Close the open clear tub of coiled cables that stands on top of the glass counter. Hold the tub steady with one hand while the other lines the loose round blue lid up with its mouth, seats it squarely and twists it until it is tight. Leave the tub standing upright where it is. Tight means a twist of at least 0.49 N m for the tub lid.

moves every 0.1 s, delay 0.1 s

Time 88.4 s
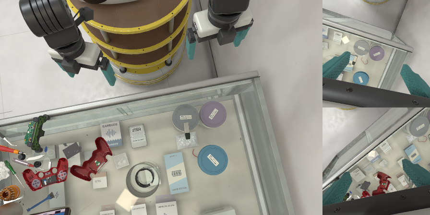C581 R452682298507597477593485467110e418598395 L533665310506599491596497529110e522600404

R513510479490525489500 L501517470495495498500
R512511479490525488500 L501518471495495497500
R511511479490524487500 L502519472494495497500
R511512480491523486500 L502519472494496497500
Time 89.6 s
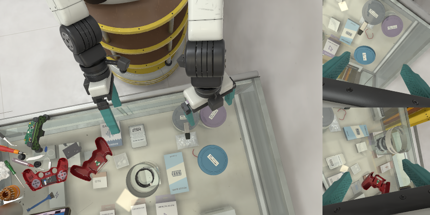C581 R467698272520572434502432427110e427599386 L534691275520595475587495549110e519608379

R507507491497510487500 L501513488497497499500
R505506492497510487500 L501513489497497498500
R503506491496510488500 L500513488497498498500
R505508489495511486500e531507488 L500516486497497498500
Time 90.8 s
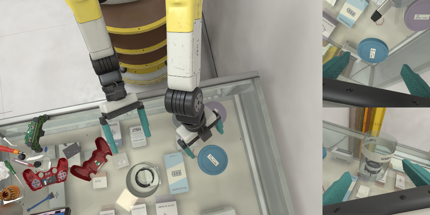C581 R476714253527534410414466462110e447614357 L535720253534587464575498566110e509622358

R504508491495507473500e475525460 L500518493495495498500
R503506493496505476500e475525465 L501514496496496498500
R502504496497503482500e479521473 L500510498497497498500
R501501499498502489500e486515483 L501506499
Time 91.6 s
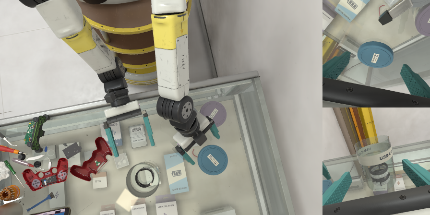C581 R478718249528517406404500471110e435625341 L535727250540583461571499570110e502626354

hold
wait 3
R500499502 L500499502
hold
L500499502
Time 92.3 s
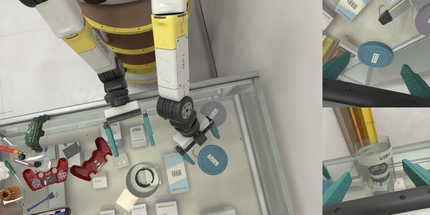C581 R478718249528518406404500471110e435625341 L535727251540583461571499570110e502626354

R501499501
hold
R501499500 L501500501
R502502495e496506493 L502505499
R504505489e490512487 L504510496
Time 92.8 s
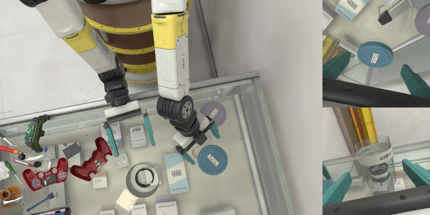C581 R478717249528517406404500471110e435626340 L536728251540583461571499570110e502627354

R505511481e487520481 L506516493499499500500
R508514475e486527477 L506520493
R509513472e484528477 L507521493
R508509472e483528480 L508519493
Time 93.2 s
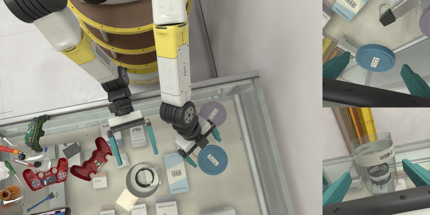C581 R481723239528518406404500472110e429636331 L538736247540583461570500571110e503633348

R508506474e486525483 L510513492
R508505477e490522486 L512506490
R507504482500499500500 L511503490
R504503485 L509501492
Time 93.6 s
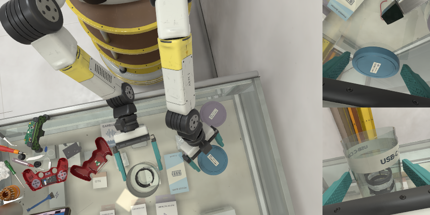C581 R485726227528518406404500472110e424644326 L543741243540583461570500571110e506638344

R504501489 L506500494
R503501493 L505499496
R502500497 L503499498
hold
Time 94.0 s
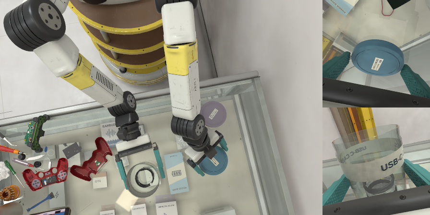C581 R486727222529518406404500471110e425647324 L545741240540583460570500571110e508640343

hold
R500499501500500500470 L500499502500500500470
hold
hold
hold
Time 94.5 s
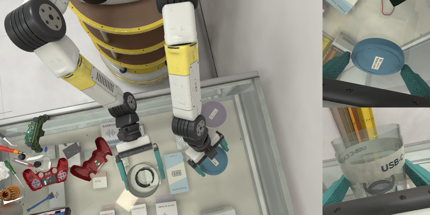C581 R486727222529518406404500471108e425647324 L546741240540583460570500571104e508640343

hold
hold
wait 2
L500489501
L499477502
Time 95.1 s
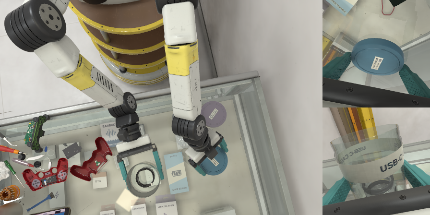C581 R486727222529518406404500471101e425647324 L546740240540583460570500571104e508639344

L496465502
L493457501
L487453498
L482453496
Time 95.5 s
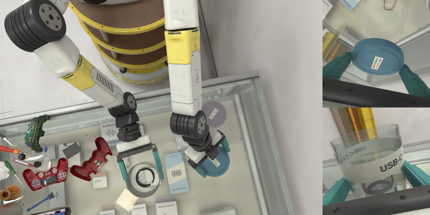C581 R486727222529518406404500471101e425647324 L542722239540583460570500571104e508632349

L475458494500501500500
L470462494
L463468493
L456473491
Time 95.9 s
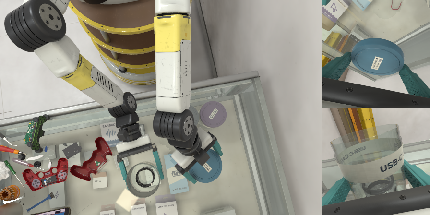C581 R486727222529518406404500471101e425647324 L529705236539583460571500570104e503630351

L454481490
L454487490500500500500
L453490490
L452490490
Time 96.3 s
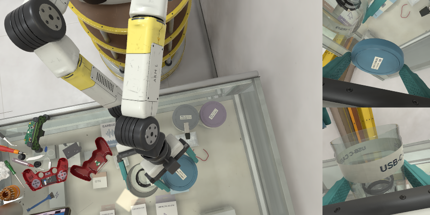C581 R486727222529518406404500471101e425647324 L508699231539583460571500570104e493637346

L456496490500501500500
L463502491
L470506494
L477507496
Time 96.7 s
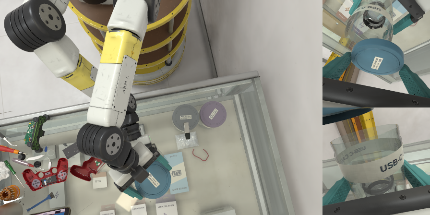C581 R486727222529518406404500471101e425647324 L491699227539583460572500570104e484649340

L485508498
L492509500
hold
L501501502
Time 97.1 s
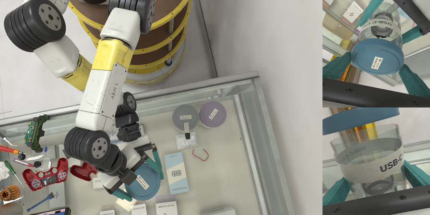C581 R486727222529518406404500471101e425647324 L486702225539583460572500570104e481655338

hold
hold
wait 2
L501499503
L502499504
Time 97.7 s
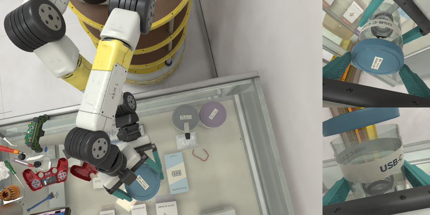C581 R486727222529518406404500471101e425647324 L486702225539583460572500570104e481655338

hold
hold
hold
hold
L500501503498500499500
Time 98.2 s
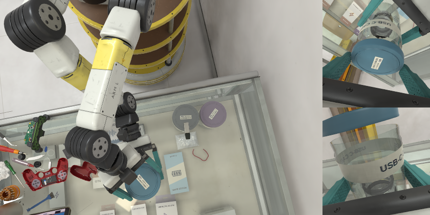C581 R486727222529518406404500471101e425647324 L486702226539583460572500570104e481654339

L499503503495500498500
L499503504495500498500
L499503504497500499500
L501503502
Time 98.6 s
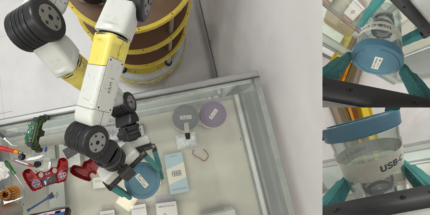C581 R486727222529518406404500471101e425647324 L486704226541580456572502570104e480647343

L501503501
hold
L500500500
L500500500
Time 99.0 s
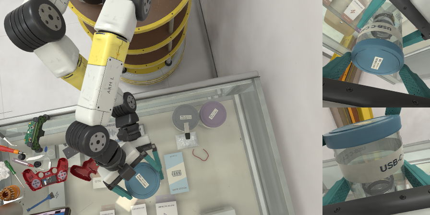C581 R486727222529518406404500471101e425647324 L486705226541579455572502570104e480647342

L501501500
L501501500501501500500
L501501501502501500500
L501501502502500500500
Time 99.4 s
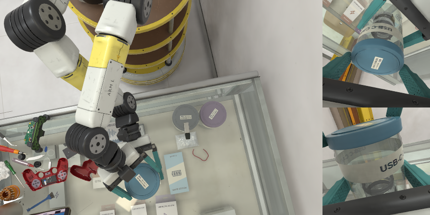C581 R486727222528518406404500471101e425647324 L486706226541580457572500569104e480650341

L501502503
L501504503
hold
L501501502
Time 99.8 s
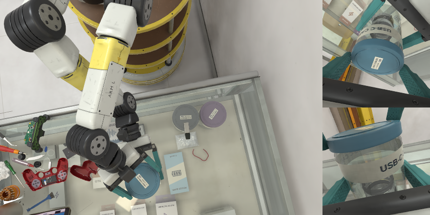C581 R486727222529518406404500471101e425647324 L486707226541581458572500570104e480650341

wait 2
L501501501500507500500
L501501501500514500500
L500501501500521500500
L500501500500527500500
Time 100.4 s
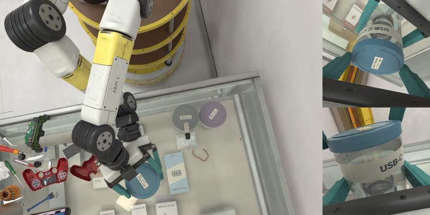C581 R486727222528517406404500471101e425647324 L486707226532581451584500555104e484641345

L499501501500529500500e535477509
L499501501500529500500
L499501501500529500500
L499502501500529500500
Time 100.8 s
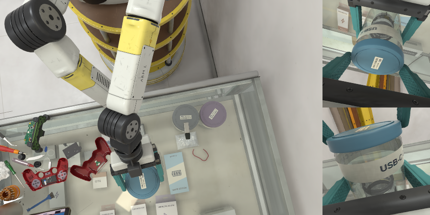C581 R486727222528517406404500471101e425647324 L485707225508581442599500513104e500632349

L498502501500530500500
L498502501500530500500
L499502501500529500500
L499502502500529500500
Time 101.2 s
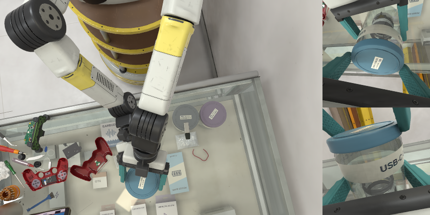C581 R486727222528518406404500471101e425647324 L484707225482581444595500469104e519635348

L499502502500529500500
L499502502500529500500
L498502502500529500500
L498502502500529500500
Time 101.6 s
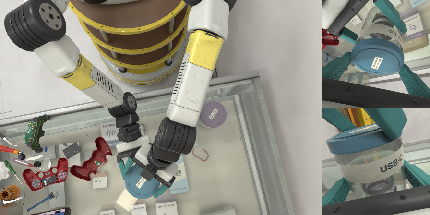C581 R486727222528519406404500471101e425647325 L483707226460581457573500432104e529648342

R500499502 L499502502500524500500
L499502502500517500514
L499502502500509500500
R500499502
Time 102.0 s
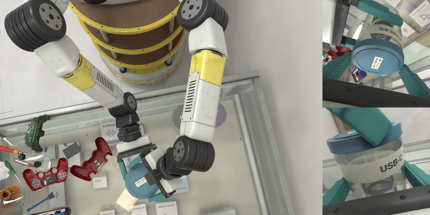C581 R486727222528518406404500471101e425647324 L483707226450581469552500415104e525660335

hold
L501500502500499500500
L506495506500493500500
L510491510500486500500
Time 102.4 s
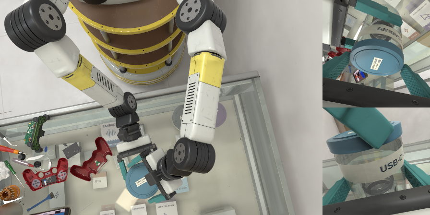C581 R486727222529518406404500471101e425647324 L484707226451581468556500417110e528657336

L511489513500477500500
L507490514500469500500
L501493511500464500500
L496497507500462499500
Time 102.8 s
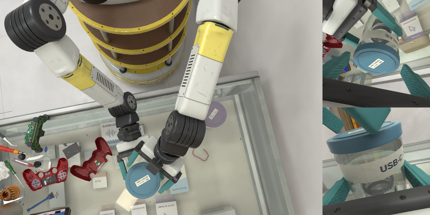C581 R486727222528518406404500471101e425647324 L487704231470581450586500449110e530635350

L493499504500461499500
R499499501 L494499503500460500500
L494498501500460499500e436496500
R500499501 L494499499500460499500e438510492
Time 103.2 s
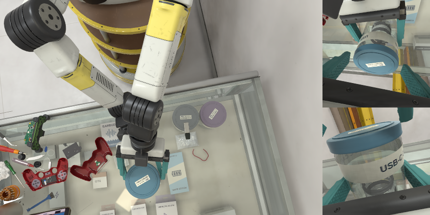C581 R486727222529518406404500471101e425647324 L485703232503581442600501506110e504626355

L494503498500462499500e443524485
L495507496500465498500e451536478
R501499501 L500507492500469498500
L504506490500475499500
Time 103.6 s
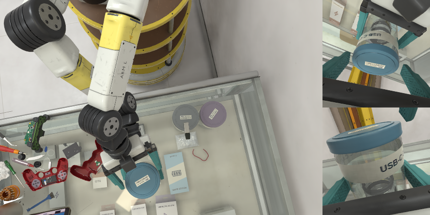C581 R486727222528518406404500471101e425647324 L483706229533581452583500556110e484638347

L506504492500482499500
L507503495499487499470
L505501498499493500500
L502500501500498500500
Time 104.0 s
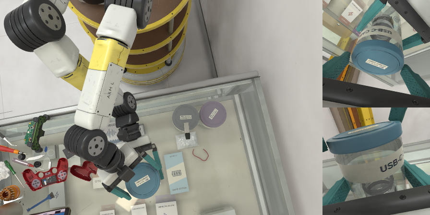C581 R486727222528518406404500471101e425647324 L485707226543581459569500572110e480653339

hold
L500500502
R501499502
hold
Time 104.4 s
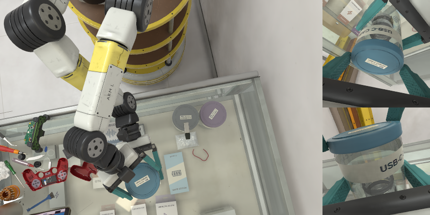C581 R486727222528518406404500471101e425647324 L486707226543581460569499572106e480654339

hold
L501500501500507500500
L501500501500514500500
L500500502500521500500
L499500502500525500500
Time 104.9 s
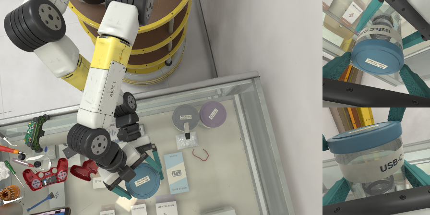C581 R486727222528518406404500471101e425647324 L485707226537581454578499562106e484643344

L499500502500527500500
L499500502500528500500
R501499501 L499500501500528500500
L499501501500527500500
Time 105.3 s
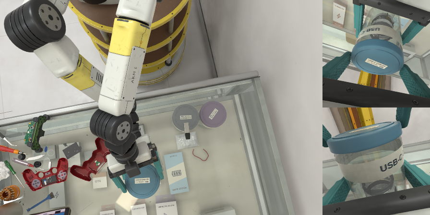C581 R486727222529517406404500471101e425647324 L485707226515581443597500525106e497632349

L499501501500527500500
L499501502500527500500
L499501502500528500500
L498501502501528500500
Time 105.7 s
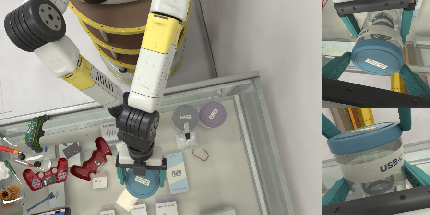C581 R486727222528518406404500471101e425647324 L484707226490580441599499483106e515633349

L498501502500527500500
L498500502500526500500
L499500502500522500500
L499500502500517500514
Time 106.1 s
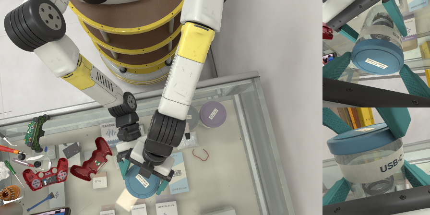C581 R486727222528519406404500471101e425646325 L484707226468581450584499446106e528642345

L499500502500509500500
L500500502500503500500
hold
L501498502500499500500
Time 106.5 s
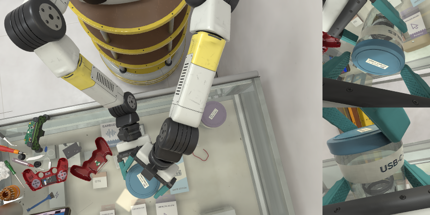C581 R486727222529518406404500471101e425647324 L484707226463581454577499436110e530645343

L504496507500493500500
L507493512500485500500
L507490515500477500500
L503490515500470499500
